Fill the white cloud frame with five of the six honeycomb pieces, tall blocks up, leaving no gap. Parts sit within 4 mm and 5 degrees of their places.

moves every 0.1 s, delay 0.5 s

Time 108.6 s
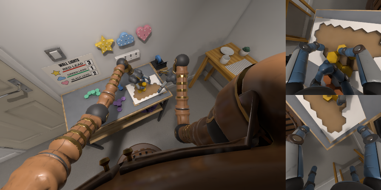C560 R551695391495599512580497560195t500390679i609500679m500609679r391500679e556671289 L499714405553584497491502400050t500535678i552500679m501466679r526500613e441639305

Rt500524506i485500504m500485504r515500504
Rt500524504i484500503m500484503r516500503
Rt500524502i484500502m500484502r516500502
Rt500524501i484500502m500484502r516500502
Rt500520499i485500501m500484501r516500501
Rt500515498i487500500m500484500r516500500
Rt500511497m500484499r516500499
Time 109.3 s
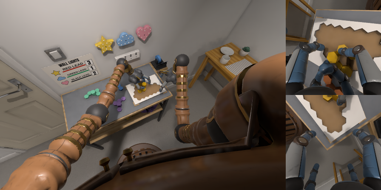C560 R551695391495599512580497560161t500414686i594500683m500594683r406500683e556671289 L499714405553584497491502400050t500535679i552500679m500465679r526500613e441639305

Rt500509496i494500499m500485499r515500499
Rt500509495i495500498m500485498r515500498
Rt500509495i495500499m500485498r515500498
Rt500508495i495500498m500485497r515500497
R496499499t500505497i495500498m500485496r515500496 L499495499
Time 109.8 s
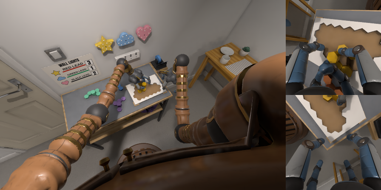C560 R551695391495599512580497560102t500448687i571500686m500570686r430500686e556671289 L499714405553584497491502400050t500535679i552500679m500465679r526500613e441639305

R491499500501499501500i495500498m500488496r514500496 L499489499
R481499502502497502500i495500498m500492497r514500495 L497481498500499500500
R470499505503495502500i495500498r514500495 L493472495500497500500
R461500506504494503500r514500494 L484468493500494500500
R453500506505493504500i496500498r513500494 L473470491500490500500
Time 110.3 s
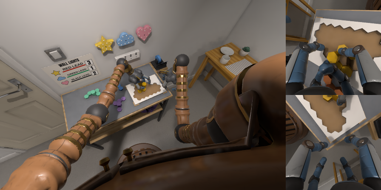C560 R551695391495599512580497560065t500463680i563500684m500548683r452500683e556671289 L499714405553584497491502400050t500535679i552500679m500465679r526500613e441639305

R450500506505493505500r513500493 L464476489500486499500
R450499507505493505500r513500493 L460482487499484499500
R450498508505492506500r512500492 L457488487499483500500
R450499508505492506500r512500492 L457491486499483500500
R450500508504493506500r511500491 L457493486499483499500
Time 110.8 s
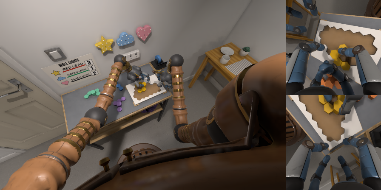C560 R538695394490598515576497565051t500465678i555500680m500536679r474500676e554671289 L496702404553585501496503400050t500535679i552500679m500465679r526500613e438643300

R450500508504493506500r511500491 L456494487499482500500
R449500508505492506500r510500491 L456494487499482500500
R449500508505492506500r510500490e500496517 L458494486500482500500
R449500509504493507500r509500490e501495520 L458495485500482500500
R450499509504493507500r509500490 L458495485499483500500
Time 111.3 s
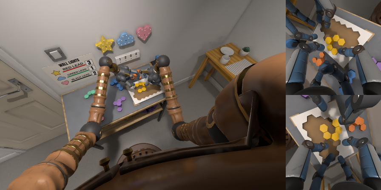C560 R511695399479596521566498575051t500465678i552500679m500535679r492500665e553670293 L474693398551584516526503404050t500535679i552500679m500465679r526500613e432655285

R450499509504492507500r508500489 L457496486499482500500
R451500509504492507500r508500489 L458496487500482500500
R452501509503493507500r507500489 L459495488500482500500
R452501509503493507500r507500489 L460493487500482500500
R453505509503493507500r506500488 L459493486500482500500
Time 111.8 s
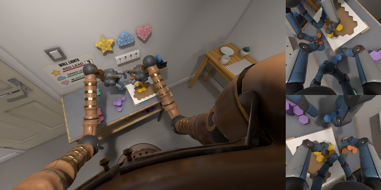C560 R482696404467591523555499583051t500465678i552500679m500535679r508500651e552668302 L451690392543584533557502418050t500535679i552500679m500465679r526500613e429663270

R457512509503493507500r506500488 L457493487499482500500
R467517507503495506500r505500488e494492515 L458493487499483500500
R481521504502497504500r504500490 L458493486500482500500
R493517502r502500492 L458494486500482501500
R498509500r500500494 L459496487500482501500
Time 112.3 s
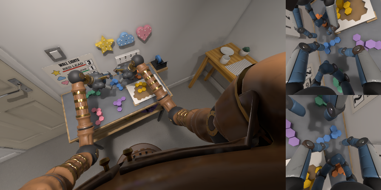C560 R455696410454586522543500590051t500465678i552500679m500535679r519500635e548664314 L428687386531584545582501442050t500535679i552500679m500465679r526500613e428667260

R500503499r500500495 L458495488500482500500
R500501499 L457494488500482500500
L458492489500482500500
Rr500500499 L458492489500482500500
L460493490500483501500
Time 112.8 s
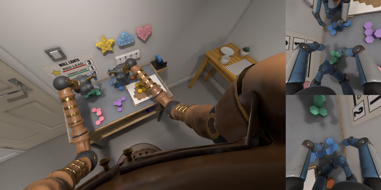C560 R439705413446582520535500594051t500465678i552500679m500535679r526500618e545661320 L403684379514584552596500473050t500535679i552500679m500465679r526500613e427669254

L464494490500484501500
L471495492500486500500
L480496494500490500500
L489498496500495501500
L496499498500498501500
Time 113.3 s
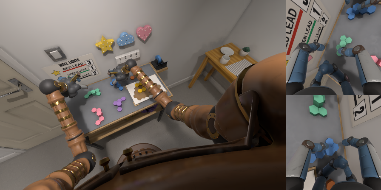C560 R439706413446581521536500593051t500465678i552500679m500535679r526500614e545661319 L379681373497584554600499507050t500535679i552500679m500465679r526500613e425669253

L500499499
hold
hold
hold
hold
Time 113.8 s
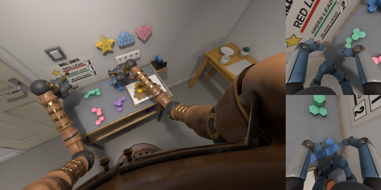C560 R439706413446581521536500593051t500465678i552500679m500535679r526500613e545661319 L365679370485584552596499528050t500535679i552500679m500465679r526500613e424668254

R501498499 L502499500
hold
hold
hold
R500504498
R499509498
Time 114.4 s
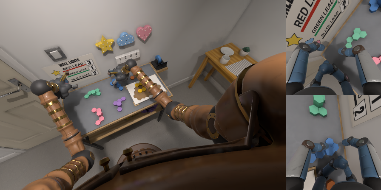C560 R439706413446581521536500593051t500465678i552500679m500535679r526500613e545661319 L364679370485584552596500529050t500535679i552500679m500465679r526500613e424668254

R499514498
R500517499
R500515499
R500510499
R501504499
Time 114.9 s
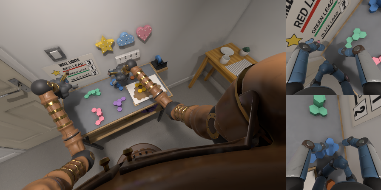C560 R439708413446581521536500593051t500465678i552500679m500535679r526500613e545661319 L365679370485584552596500529050t500535679i552500679m500465679r526500613e424668254

R501501499
hold
hold
Rt500510501m500494501
hold
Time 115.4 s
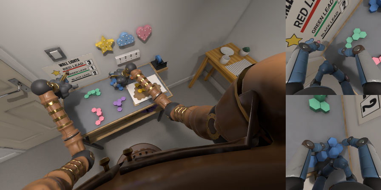C560 R438715413446581521536500593051t500465678i552500679m500535679r526500613e544661318 L365679370485584552596500529050t500535679i552500679m500465679r526500613e424668254

Rt500508500m500494501
Rm500493499
hold
Rt500501500m500493498
Rt500503499m500491497
Rt500504499m500490497
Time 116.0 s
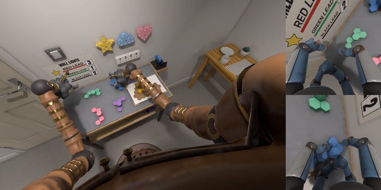C560 R439715413446581521536500593038t500474679i552500679m500531680r526500613e544661318 L365679370485584552596500529050t500535679i552500679m500465679r526500613e424668254

Rt500506498m500489496
Rt500507497m500489495
Rt500509496m500488494
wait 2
R501498499
R501496499
R501492499
R501487499
R500482499
R500478499
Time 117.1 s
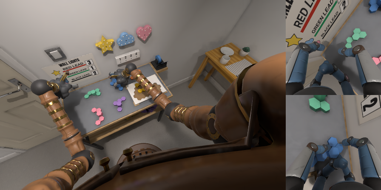C560 R439715413446581521536500593032t500474680i552500679m500526680r526500613e544661318 L365679370485584552596500529050t500535679i552500679m500465679r526500613e424668254

R501479499
R501482499
R501487499
R501492499
R501496500
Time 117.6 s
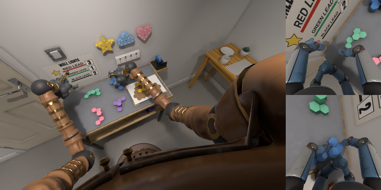C560 R439710413445581521536500593032t500474680i552500679m500525680r526500613e545661318 L365679370485584552596500529050t500535679i552500679m500465679r526500613e424668254

hold
R500499499
hold
R501498499
R504493498500502500500
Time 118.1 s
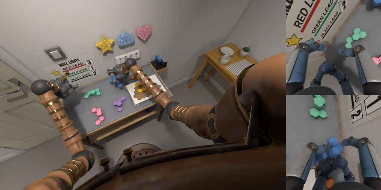C560 R439702412446581521536500593032t500474680i552500679m500525680r526500613e545661319 L365679370485584552596500529050t500535679i552500679m500465679r526500613e424668254

R507487497500504500500
R515486494500509500500
R523489491500514500500
R528494488500517500500
R531497489500518500500
R531500489500519499500
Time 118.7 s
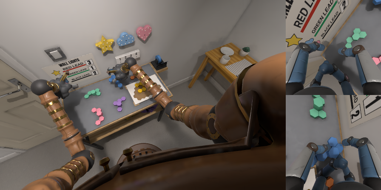C560 R439701412446581522537500593032t500474680i552500679m500525680r526500613e545661319 L365679370485584552596500529050t500535679i552500679m500465679r526500613e424668254

R531501489500519499500
R530500489500519499500
R530500490500520499500
R530500490500520500500
R530499489500519500500
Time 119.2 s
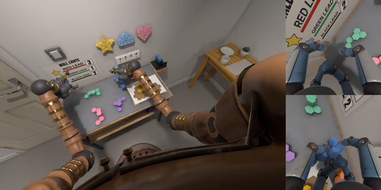C560 R452696409453581535559500581032t500474680i552500679m500525680r526500613e546667304 L365679370485584552596500529050t500535679i552500679m500465679r526500613e424668254

R530499489500519499500
R530500490500519499500
R530500491500519499500
R531499491499520499500
R531499491499520499500
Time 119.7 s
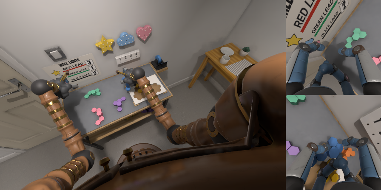C560 R469696404468581549584501554032t500474680i552500679m500525680r526500613e545672286 L365679370485584552596500529050t500535679i552500679m500465679r526500613e424668254

R530500491500519499500
R531500491500519499500
R531500490500519500500
R530501490500520500500
R530502491500520499500
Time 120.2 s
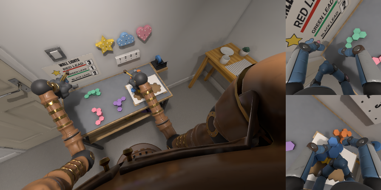C559 R486696400487582556598501521032t500474680i552500679m500525680r526500613e544673274 L365679370485584552596500529050t500535679i552500679m500465679r526500613e424668255

R530504491499519499500
R530506491499519499500e496500497
R530511491500519499500
R528516492500518500500
R519521494500512500500
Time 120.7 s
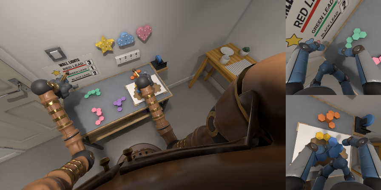C559 R503696395508582557599501485032t500474680i552500679m500525680r526500613e544673267 L365679370485584552596500529050t500535679i552500679m500465679r526500613e424668255

R511523497500507499500
R504516498
R501507499
R500502499
hold
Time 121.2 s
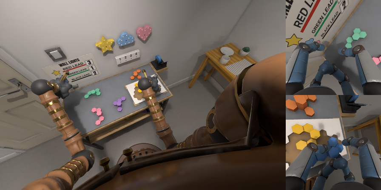C559 R520701390527582550588501452032t500474680i552500679m500525680r526500613e542673263 L365679370485584552596500529050t500535679i552500679m500465679r526500613e424668255

hold
hold
R501502499500500501500
R502504499
R502504499
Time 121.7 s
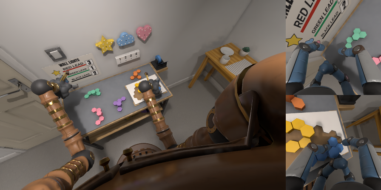C559 R523709390531582548584500446032t500474680i552500679m500525680r526500613e542673262 L365679370485584552596500529050t500535679i552500679m500465679r526500613e424668255

R501503499
R501503500
R501503500
R501503499
R502503498
R503503498
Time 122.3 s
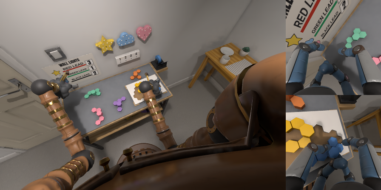C559 R523710390530582548584501446032t500474680i552500679m500525680r526500613e542673261 L365679370485584552596500529050t500535679i552500679m500465679r526500613e424668255

R502503498
R501502498
hold
hold
Rt500490500m500506500
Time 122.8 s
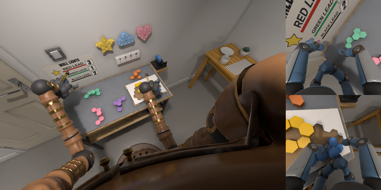C559 R524713389530582548584501446032t500474680i552500679m500525680r526500613e541672260 L365679370485584552596500529050t500535679i552500679m500465679r526500613e424668255

Rt500492498
Rt500491498m500506500
Rt500493499m500507500
Rt500497501
Rt500500501
Rt500502501
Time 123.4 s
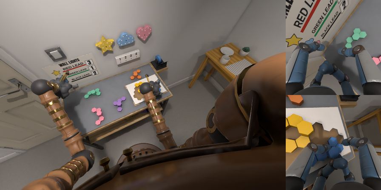C559 R524714389530582548584501446033t500473680i552500679m500526679r526500613e541672259 L365679370485584552596500529050t500535679i552500679m500465679r526500613e424668255

Rt500502500
R501500499
Rt500501500
hold
hold
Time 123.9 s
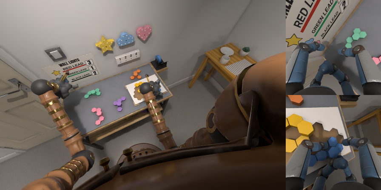C559 R524714389530582548584501446052t500463679i552500679m500535679r526500613e541672259 L365679370485584552596500529050t500535679i552500679m500465679r526500613e424668255

R500491500
R499482500500499500500
R493473499500495500500
R485468498500490500500
R477473497500485500500
R472482497500482500500
R470489498500481500500
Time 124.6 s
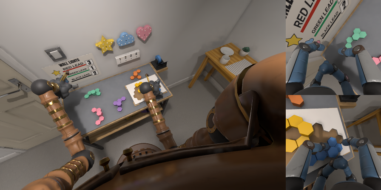C559 R524711389530582548584501446050t500465679i552500679m500535679r526500613e541672259 L365679370485584552596500529050t500535679i552500679m500465679r526500613e424668255

R469492499500481500500
R469495498500481500500
R469496497500481501500
R469498498500481501500
R469499498501481501500
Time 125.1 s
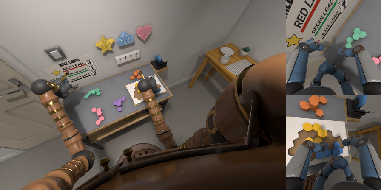C559 R512698389517582554595500469050t500465679i552500679m500535679r526500613e542672260 L365679370485584552596500529050t500535679i552500679m500465679r526500613e424668255

R469500499501481501500
R469500500500481501500
R469500500500481500500
R469500499500481501500
R469499498500480501500
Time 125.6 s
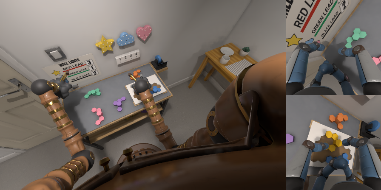C559 R493696388497582557600500505050t500465679i552500679m500535679r526500613e543673261 L365679370485584552596500529050t500535679i552500679m500465679r526500613e424668255

R470498498500480501500
R470499499500481501500
R469499500500481501500
R469500499500481501500
R469499499500481501500
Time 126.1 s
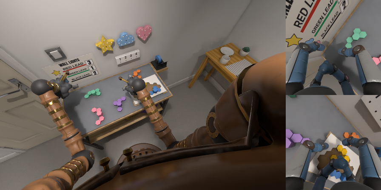C559 R475697387477582552592500540050t500465679i552500679m500535679r526500613e543673266 L365679370485584552596500529050t500535679i552500679m500465679r526500613e424668255

R469499500500480501500
R468500500500480501500
R468500501500481501500
R468499501500481501500
R468498500500481501500e499490540
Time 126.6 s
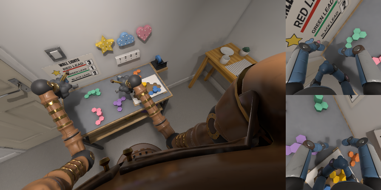C559 R457697387460582541571500570050t500465679i552500679m500535679r526500613e544673277 L365679370485584552596500529050t500535679i552500679m500465679r526500613e424668255

R468498500500481501500
R470499502500481501500
R469499502499480501500
R468499502499480501500
R468498501500481501500
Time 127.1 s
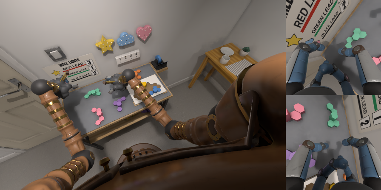C559 R438697386448582524541499591050t500465679i552500679m500535679r526500613e543670294 L365679370485584552596500529050t500535679i552500679m500465679r526500613e424668254

R468498500500481501500
R468498500500481501500
R469500501500482501500
R469503500499482501500
R470507500499482501500
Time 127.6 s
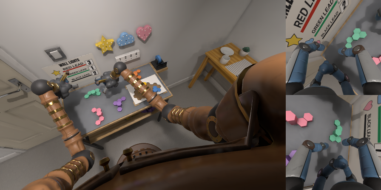C560 R420697386442582503505500600050t500465679i552500679m500535679r526500613e540662316 L365679370485584552596500529050t500535679i552500679m500465679r526500613e424668254

R472510501500483501500
R480515501500488501500
R488518500500493501500
R496513499
R500505500501500500500
